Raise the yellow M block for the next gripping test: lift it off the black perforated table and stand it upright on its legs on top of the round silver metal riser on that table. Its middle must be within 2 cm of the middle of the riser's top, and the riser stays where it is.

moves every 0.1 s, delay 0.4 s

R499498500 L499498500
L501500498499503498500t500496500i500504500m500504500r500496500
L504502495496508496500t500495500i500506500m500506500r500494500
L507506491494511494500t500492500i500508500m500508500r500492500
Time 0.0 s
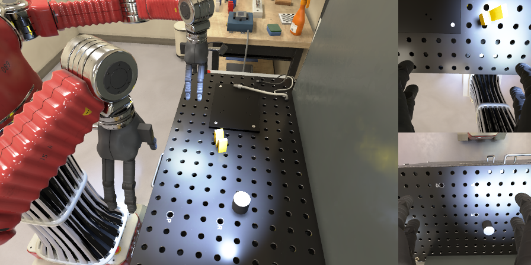C547 R468602321500600500514500599126t518426647i518574647m482574647r482426647e415577268 L499619421500600500485500401126t518574647i518426647m482426647r482574647e444580479

L511508486493514492500t500496500m500504500
L513510484492516491500t500495500i500506500m500505500r500495500
R499499500 L514510483492516491500t500493500m500507500r500495500
L514509484492516491500t500491500i500507500m500510500r500493500
L514509484492516491500t500492500i500508500m500511500r500491500
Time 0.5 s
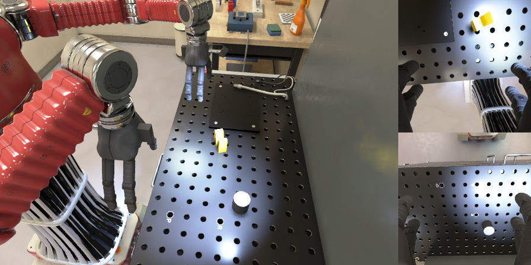C547 R468602322500600500514500599126t518426647i518574647m482574647r482426647e415577268 L502621417508599492470495405115t518566647i518435647m482434647r482565647e443582480

L514510484492515491500t500493500i500510500m500511500r500490500
L513512484492515491500t500494500i500511500m500511500r500489500
L512513486492516491500t500494500i500511500m500511500r500489500
L512515487492516491500t500494500i500511500m500510500r500489500
L511518489492515491500t500493500i500505500m500504500r500495500
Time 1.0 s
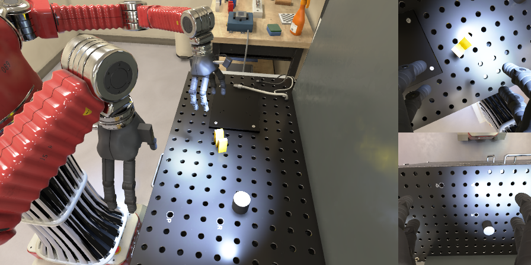C547 R468602321500600500514500599126t518426647i518574647m482574647r482426647e415577268 L511628408518595474442489420093t518554647i518445647m482448647r482554647e442588479

L509520490492515491500t500492500i500505500m500503500r500495500
L507522492492516491500t500502500i500501500r500499500
L505523495492516491500t500493500i500517498m500516498r500483498
L503523498492516491500t500498500i500502500m500501500r500498500
L501520500493515492500t500496500
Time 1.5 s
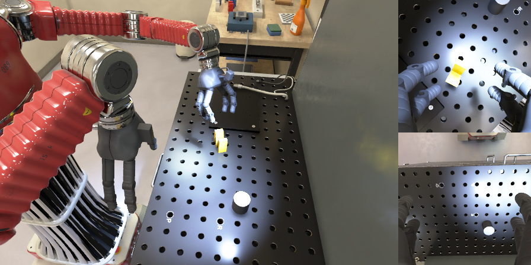C547 R468602321500600500514500599126t518426647i518574647m482574647r482426647e415577268 L517636401522587456421489439071t518545647i518458647m482459647r482542647e442595478

L499516500493514492500t500499500
L499512500493513493500r500503500
L499507501496508495500
hold
L499499500500501499500
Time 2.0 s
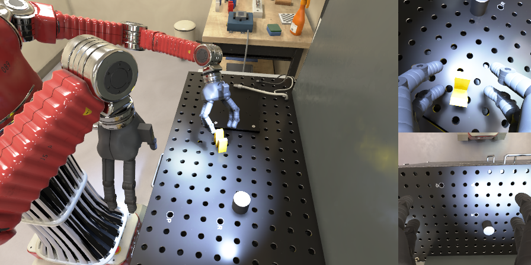C547 R468602321500600500514500599126t518426647i518574647m482574647r482426647e415577268 L519649398518575437405497469062t518540647i518462647m482462647r482538647e438606477

L499498500
hold
hold
hold
hold
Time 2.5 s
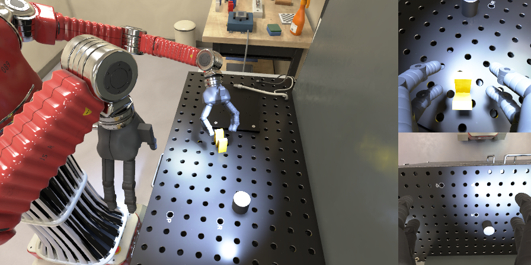C547 R468602321500600500514500599126t518426647i518574647m482574647r482426647e415577268 L519651398517572433403501476062t518539647i518461647m482461647r482539647e437609477

L498497500
hold
hold
hold
L500510501
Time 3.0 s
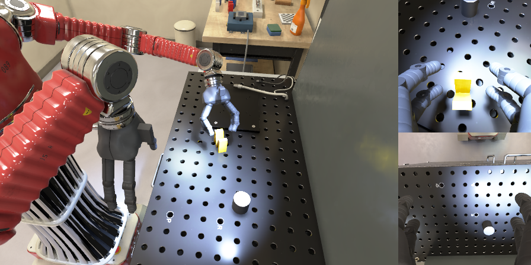C547 R468602321500600500514500599126t518426647i518574647m482574647r482426647e415577268 L519651398517572433403500476062t518539647i518461647m482461647r482539647e437609477

L501522501500501500500t500498500i500502500m500502500r500498500
L501529501t500495500i500505500m500505500r500495500
L500528500t500493499i500510499m500510499r500490499
L499523500t500499500i500501500m500501500r500499500
L498517500t500498500i500501500m500501500r500499500
